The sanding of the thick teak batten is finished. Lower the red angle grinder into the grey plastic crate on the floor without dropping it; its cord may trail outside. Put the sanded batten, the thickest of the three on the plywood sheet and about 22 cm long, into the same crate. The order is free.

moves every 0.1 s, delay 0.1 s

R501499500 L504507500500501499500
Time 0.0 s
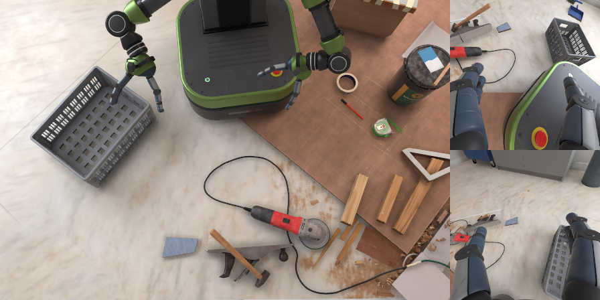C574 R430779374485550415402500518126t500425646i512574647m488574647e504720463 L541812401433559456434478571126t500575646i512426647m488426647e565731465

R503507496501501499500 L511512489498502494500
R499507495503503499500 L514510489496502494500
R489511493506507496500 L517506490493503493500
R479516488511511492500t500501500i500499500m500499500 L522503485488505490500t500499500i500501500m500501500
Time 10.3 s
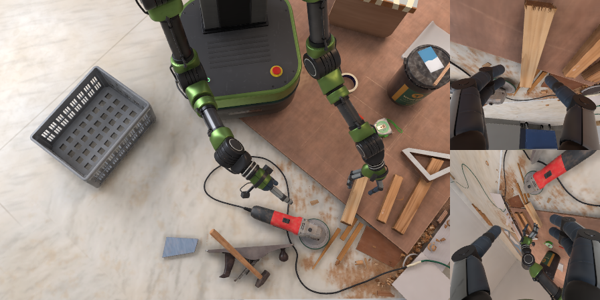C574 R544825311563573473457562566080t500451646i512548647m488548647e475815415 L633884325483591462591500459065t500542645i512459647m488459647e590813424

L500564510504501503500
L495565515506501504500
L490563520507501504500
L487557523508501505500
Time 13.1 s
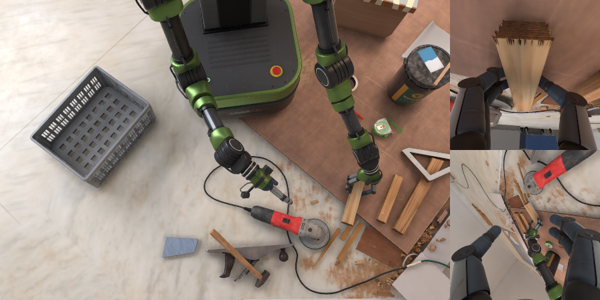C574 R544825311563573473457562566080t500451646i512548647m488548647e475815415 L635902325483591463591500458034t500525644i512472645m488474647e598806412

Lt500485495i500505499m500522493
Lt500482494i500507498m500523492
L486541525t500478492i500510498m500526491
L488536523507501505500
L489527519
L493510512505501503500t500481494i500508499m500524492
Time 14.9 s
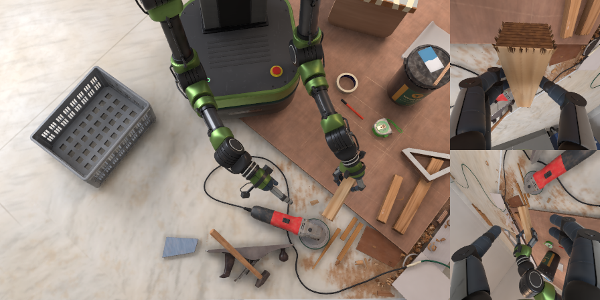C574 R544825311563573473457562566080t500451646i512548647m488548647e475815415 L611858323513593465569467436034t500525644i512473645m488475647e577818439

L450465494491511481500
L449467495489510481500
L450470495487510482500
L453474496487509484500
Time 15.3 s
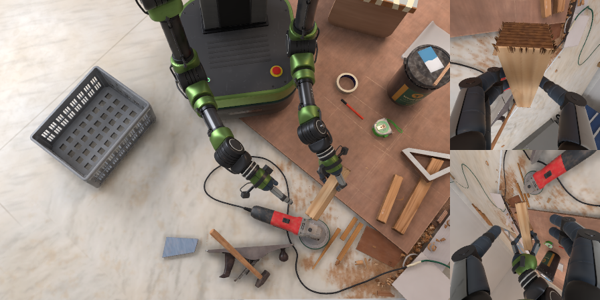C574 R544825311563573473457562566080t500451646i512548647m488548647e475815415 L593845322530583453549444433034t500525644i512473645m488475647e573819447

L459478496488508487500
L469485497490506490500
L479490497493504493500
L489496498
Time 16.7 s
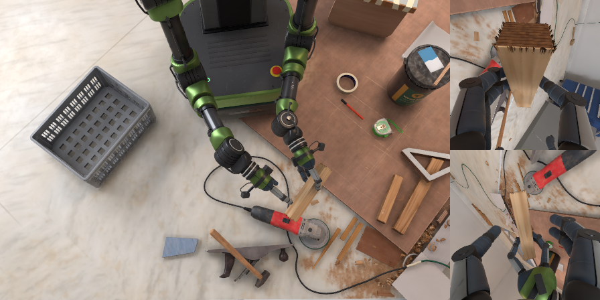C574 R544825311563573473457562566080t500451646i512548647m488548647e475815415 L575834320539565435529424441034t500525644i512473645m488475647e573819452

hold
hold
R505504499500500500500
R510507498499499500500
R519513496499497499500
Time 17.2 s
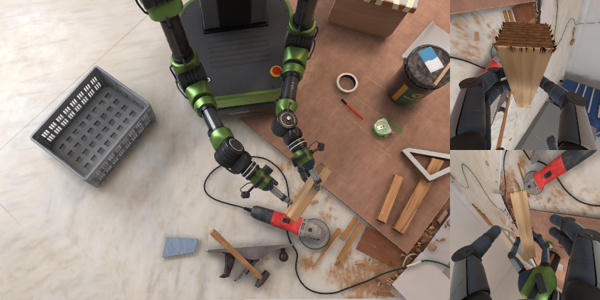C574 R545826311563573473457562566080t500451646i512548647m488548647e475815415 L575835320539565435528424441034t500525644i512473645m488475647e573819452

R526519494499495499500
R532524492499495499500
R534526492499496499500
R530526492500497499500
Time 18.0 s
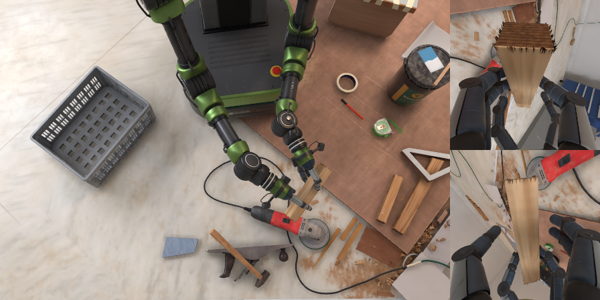C574 R563839306567571477453564561080t500451646i512548647m488548647e482811406 L575835320539565435529424441034t500525644i512473645m488475647e573819452

hold
R501501500
Rt500503500i500496500m500496500
Rt500504500
Ri500495500m500495500
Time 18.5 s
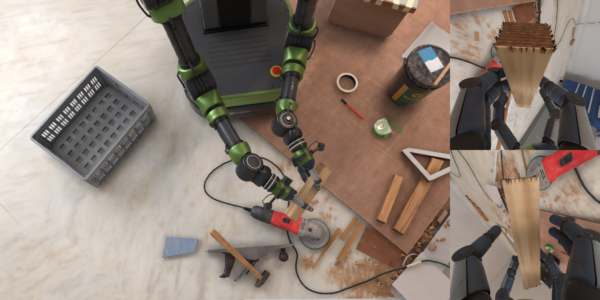C574 R564840306567571477453564561077t500452646i512546647m488546647e483810406 L575835320539565435529424441034t500525644i512473645m488475647e573819452

R500501500t500504500i500495500m500495500
Rt500504500i500495500m500495500
Rt500504500i500495500m500495500
Rt500505500i500495500m500495500
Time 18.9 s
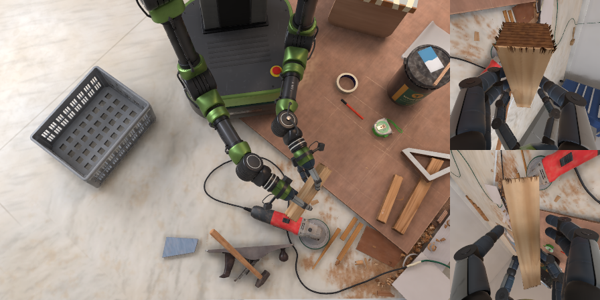C574 R564840306567571477453564561067t500457646i512541647m488541647e483810406 L575835320539565435529424441034t500525644i512473645m488475647e573819452

Rt500505500i500495500m500495500
Rt500505500i500495500m500495500
Rt500505500i500495500m500495500
Rt500505500i500495500m500495500
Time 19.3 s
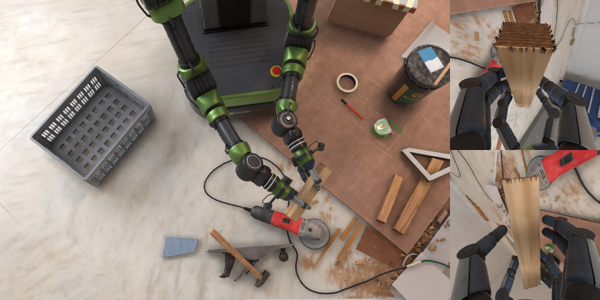C574 R564840306567571477453564561056t500462646i512535647m488535647e483810406 L575835320539565435529424441034t500525644i512473645m488475647e573819452

Rt500505500i500495500m500495500
Rt500506500i500495500m500495500
Rt500506500i500494500m500494500 Lt500480493i500511497m500528489
Rt500506500i500494500m500494500
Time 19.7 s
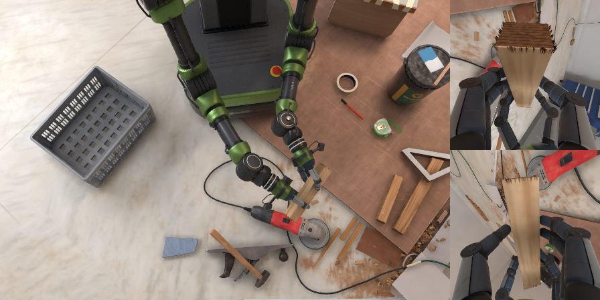C574 R564840306567571477453564561044t500469646i512530647m488530647e483810406 L575835320539565435529424441034t500525644i512473645m488475647e573819452

Rt500506500i500494500m500494500
Rt500502499i500499499m500499499
Rt500510497i500493498m500493498
Rt500520493i500485495m500485495
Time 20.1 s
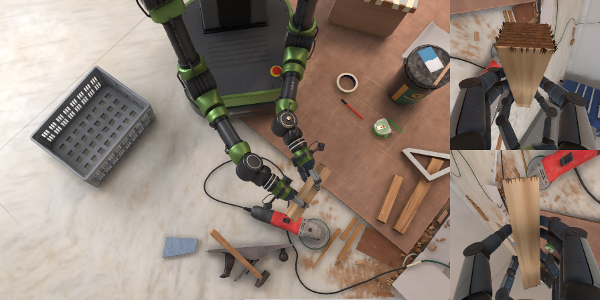C574 R564840306567571477453564561038t500471646i512527647m488527647e483810406 L575835320539565435529425441034t500525644i512473645m488475647e573819452

Rt500526490i500480494m500480494
hold
Ri500480494m500480494
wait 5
R499501500
hold
hold
hold
L501502499t500490498i500505499m500515496
Lt500500499i500501500m500501500
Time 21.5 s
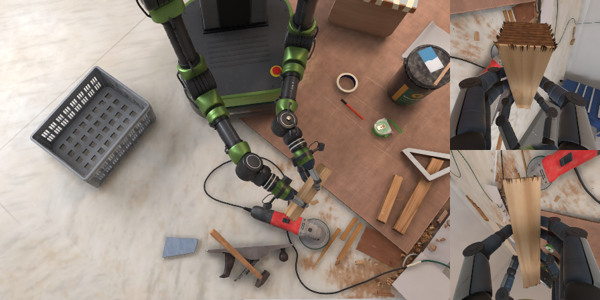C574 R564840306567571477453564561035t500474645i512525646m488525646e483810406 L575835320539565435529425441034t500525644i512473645m488475647e573819452

Lt500501500i500498500m500499500
Lt500502500i500497500m500498500
Lt500503500i500497500m500497500
Lt500508500i500492500m500490499
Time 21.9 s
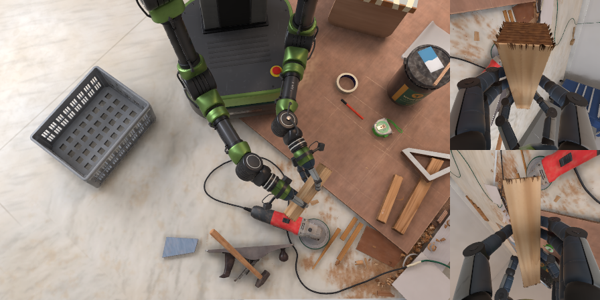C574 R563840306567571477453564561035t500474645i512526646m488526647e483810406 L575835320539565435529424441039t500527645i512470645m488472648e573819452

Lt500517501i500484501m500481499
Lt500523501i500477501m500476499
R501500499500500500500 Lt500522501i500479501m500480500
Lt500514500i500489500
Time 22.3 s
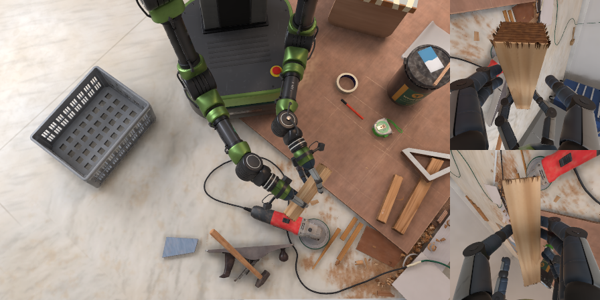C574 R564840306567571477453564561035t500474645i512526646m488526647e483810406 L575835320539565435529424441085t500550646i512448647m488448647e573819452

Lm500496500
hold
L499500501
L497497504
R497500498 L494491510
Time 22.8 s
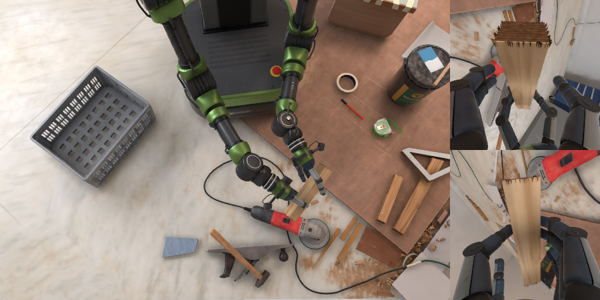C574 R564840306567571477453564561035t500474645i512526646m488526647e483810406 L575835320539565435529424441095t500557646i512444647m488444647e573819452

R492500495 L490484517500500501500
R482499490 L488480520498497503500
R470499486500502501500 L489481520495493508500
R458498484499504502500 L492487515490489514500
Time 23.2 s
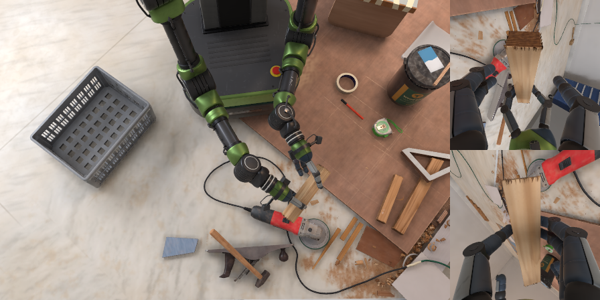C574 R560840304567571476453564561035t500474645i512526646m488526647e481810405 L571828327538565435532424443095t500557646i512444647m488444647e574819457

R448499485499505504500 L497494509486484521500
R441499488498507505500 L501502502484480526500
R437500492498508506500 L503506497483477529500
R436501496497509506500 L504509495483476531500
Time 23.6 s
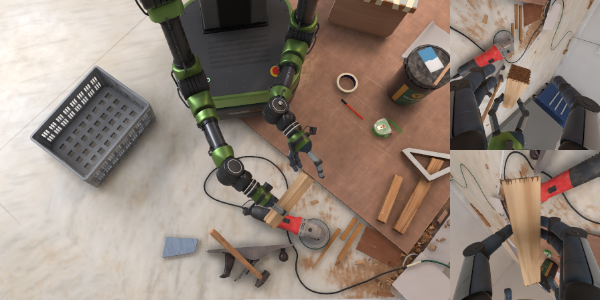C574 R543839299562573471454564562035t500474645i512526646m488526647e476812407 L570825330535564432557428461095t500557646i512444647m488444647e574819456

R436501499497510507500t500523492m500479493 L504510494484476532500
R436502502497510507500 L505511494485476532500
R436502504497510507500 L504511493486476532500
R436502505497509507500 L504512493487476532500
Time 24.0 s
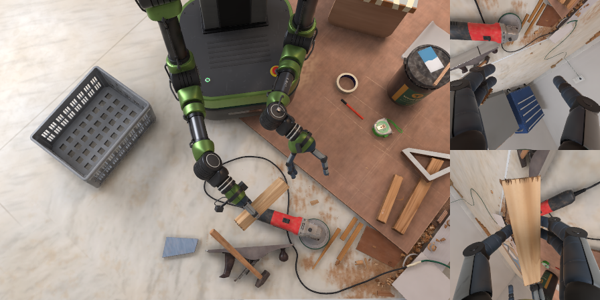C574 R519840298553576461457563565035t500474645i512525646m488526647e469816415 L571828329530563428588454497095t500557646i512444647m488444647e572819450

R437501507497509507500 L503512492488476533500
R438501510497509508500 L504513492488476533500
R438502513498509508500 L503513492489476533500
R438502515499508508500 L503514492490475533500
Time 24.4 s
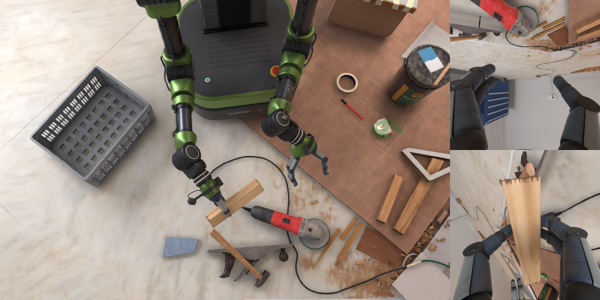C574 R492840301539578451459562567035t500474645i512525646m488526647e464818427 L572833326526562426594501534095t500557646i512444647m488444647e570819442

R439502516499508507500 L502515492491475533500
R440502518500507507500 L502515491492475533500
R440502520501507508500 L502515491492475533500
R441502522502507508500 L502515491493475533500t500509500i500491500m500491500
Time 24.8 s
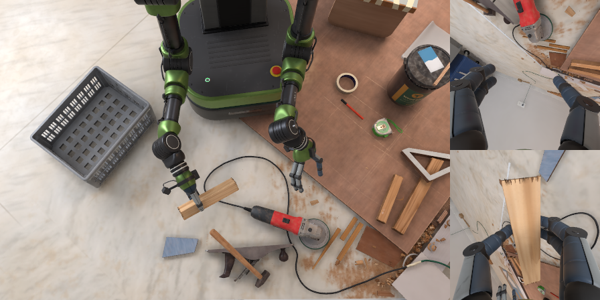C574 R472841306529580447461560569035t500474645i512525646m488526647e463819433 L572837323523563426574538556095t500557646i512444647m488444647e570818438

R442502524502506508500 L501516491494474533500t500514500i500487501m500486500
R443502526503506507500 L501515490494474533500i500487500
R443503528504506507500 L500516490495473533500
R444503530504506508500 L499516490495473533500
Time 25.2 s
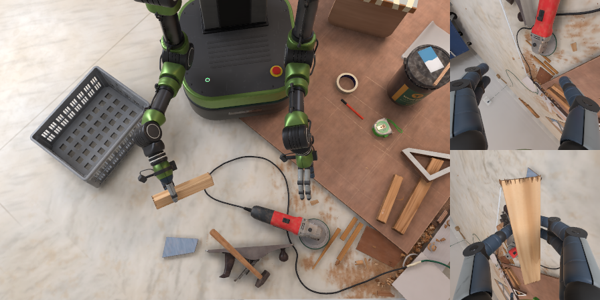C574 R450841315517583447461555574035t500474645i512525646m488526647e463819439 L572842320521566428530566569120t500569646i512432647m488432647e571817433

R445503531504506508500 L499517490496472533500
R447503533505506508500 L499517490496472532500
R448503535505506508500 L498517490497471531500
R449504537505506508500 L497517489498471531500
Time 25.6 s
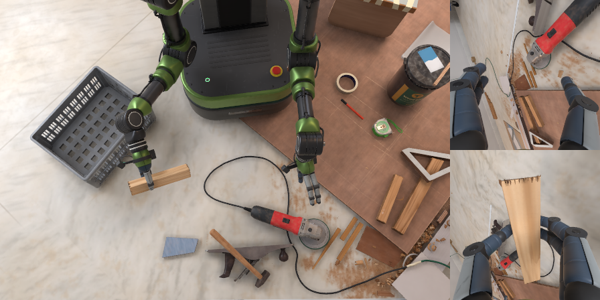C574 R429842326505586450462548579035t500474645i512525646m488526647e464819443 L572847317518570431476571566123t500571646i512430647m488430647e573816429

R450505539505506508500 L497518489498470530500
R452504540506506507500 L497518489499469530500
R453504542507506507500 L497518489499469529500
R454504543507506507500 L497518488500468528500
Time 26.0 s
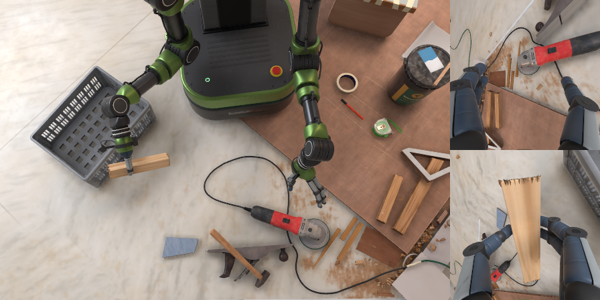C574 R410843341494589455464540584035t500474645i512525646m488526647e467819446 L571853313517575436429554545123t500571646i512430647m488430647e575816427

R455505545508506507500 L496518488500467527500
R457505547509506506500 L495518488501466526500
R459505548510506505500 L495519489501466525500
R461505550512505503500 L495519488502466524500
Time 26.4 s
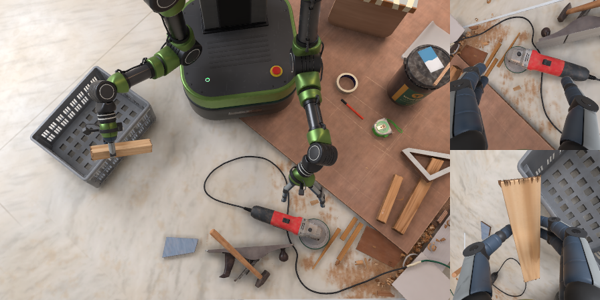C574 R393845357483592464468530590035t500474645i512525646m488526647e468819445 L570859309516581444403525508123t500571646i512430647m488430647e576815426

R462506551513505502500 L495519488502465523500
R463506552514506500500 L495519487503464522500
R465506553515507499500 L494520487503463521500
R467506555517507497500 L494520487504463519500
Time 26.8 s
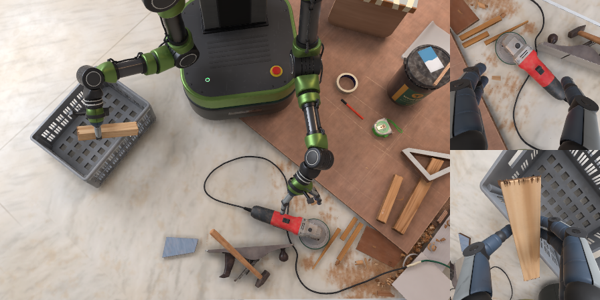C574 R379847376479595479473515595035t500474645i512525646m488526647e465819443 L568865305515587454407496464123t500571646i512430647m488430647e575815423

R469506556517507495500 L494521487505462518500
R472507556517507494500 L495519487505464516500
R474509555517507493500 L495518488504467514500
R478513548515506492500 L496514490503473510500
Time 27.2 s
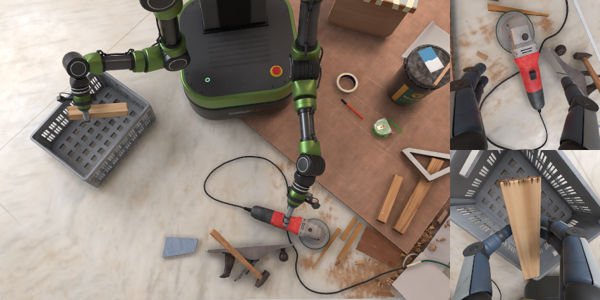C574 R368849397483599500482497598035t500474645i512525646m488526647e458819440 L566872301513593467437482424123t500571646i512430647m488430647e574813418

R483518539513505492500 L496511493502481507500
R489520526510502493500 L498507495501489504500
R494518514507500494500 L499505498501495502500
R498512506
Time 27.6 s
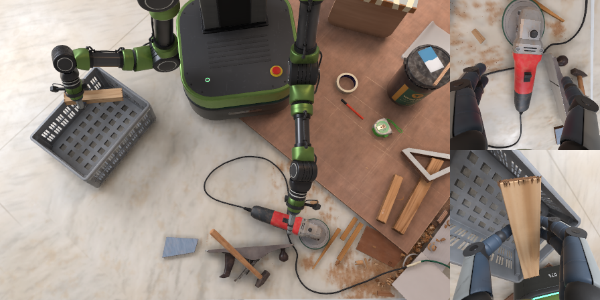C574 R361856413494598518487482597034t500474645i512525646m488525647e449818438 L565875298512595473464479409123t500571646i512430647m488430647e572811414

R499506502 L500503500
hold
R500499500500500500500
hold
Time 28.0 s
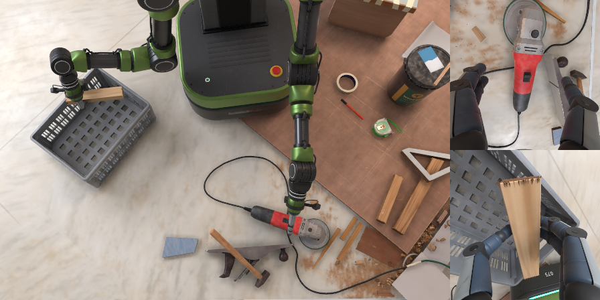C574 R361858414496598520486480597034t500474645i512525646m488525647e448818438 L565876298512596473465479409123t500571646i512430647m488430647e572811414

hold
hold
hold
R499496500 L500503500
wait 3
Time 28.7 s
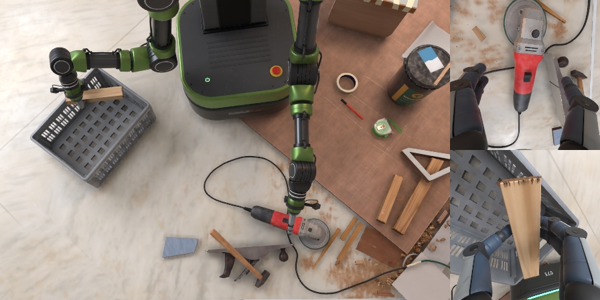C574 R361858414496598520486480597034t500474645i512525646m488525647e448818438 L565876298512596473465479409123t500571646i512430647m488430647e572811414

R499501499 L499506500t500503500i500497500m500497500
R499505498500500499500 L499510500
R498514497499499498500 L498517500500500500500
R498523497498498497500t500522493m500479492 L498523500500500499500t500501500
R497533498497498497500 L497529500500500500500
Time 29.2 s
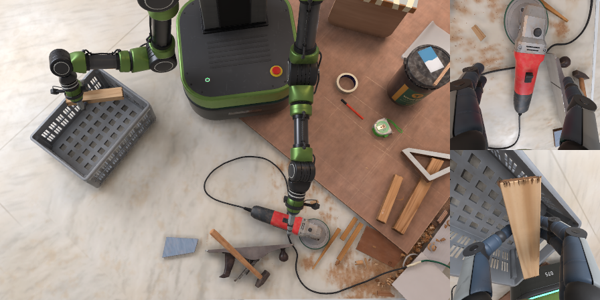C574 R360861414498598520485480597034t500474645i512525646m488525647e447818438 L565878299512596473465479409126t500574646i512427647m488427647e572811413

R496540498497498497500 L496533500500500502500
R496544499498499497500 L495535499500499504500
R495546499498499498500 L495535499
R495544499 L495533497
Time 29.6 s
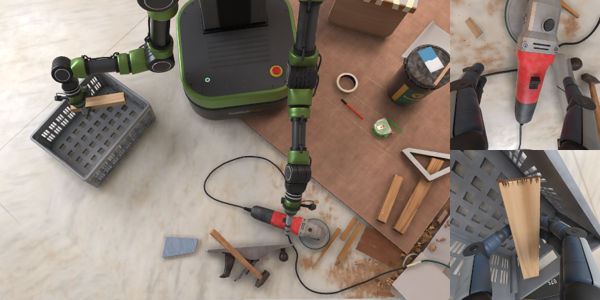C574 R360876413503599517482484597034t500473645i512524646m488525646e445818438 L564889299514595473466479408126t500574646i512427647m488427647e571809409

R493540498498499503500 L497533496501499505500
R492532498 L502524482498497505500
R490524498 L503514474496497502500
R489515498499500505500 L501509476496500500500
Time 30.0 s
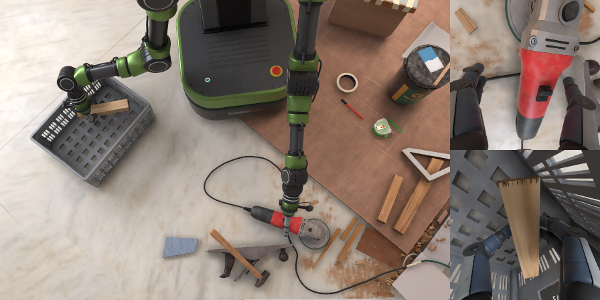C574 R360894413505599516481485597034t500473645i512524646m488525646e442817438 L564897298516595474467480408126t500574646i512427647m488427647e570804401

R487506498 L503517487
R486498497 L508511481497501498500e493470462
R485492497 L506498468e494467459
R485488497 L506490460t500495502
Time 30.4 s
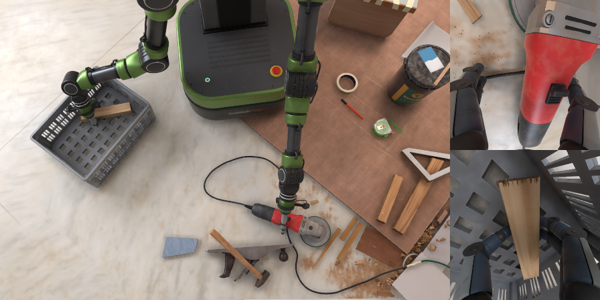C574 R360903413505599516481485597034t500473645i512524646m488525646e440816437 L563903303517596478468484407126t500576645i512427647m488428647e568802399

Lt500498501
hold
Lt500496500i500504500m500504500
Li500505500
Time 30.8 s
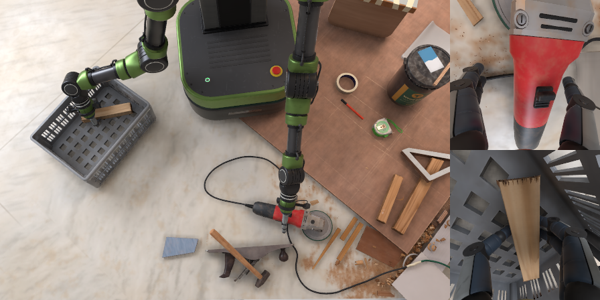C574 R360903413506599516481485597034t500473645i512524646m488525646e440816437 L564903303517596477468484407126t500574646i512427647m488427647e569802399

Lm500504500
Lt500497500i500504500m500504500
Lt500496500i500504500m500505500
Li500504500m500505500
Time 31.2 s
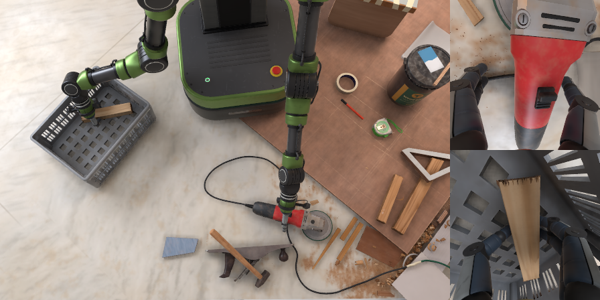C574 R361903413506599516481485597034t500473645i512524646m488525646e440816437 L564903303518596477468484407119t500568646i512433647m488431647e569802399

Lt500497499i500504499m500505500
Lt500497499i500504499m500505500
Lt500496500i500504500m500505500
Lt500495500i500505500m500505500
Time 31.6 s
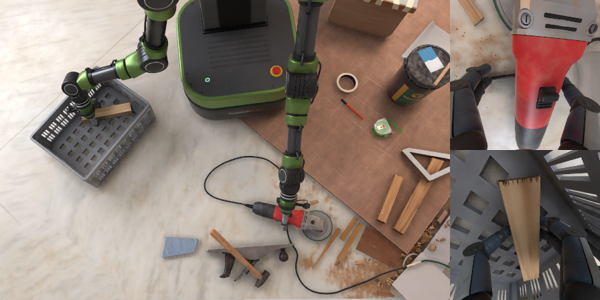C574 R361903413506599516481486597034t500473645i512524646m488525646e440816437 L564903303518596478468484407109t500564645i512439646m488437647e569802399

Lt500495500i500506500m500505500
Lt500495500i500505500m500505500
Lt500495500i500505500m500505500
Lt500495500i500506500m500505500
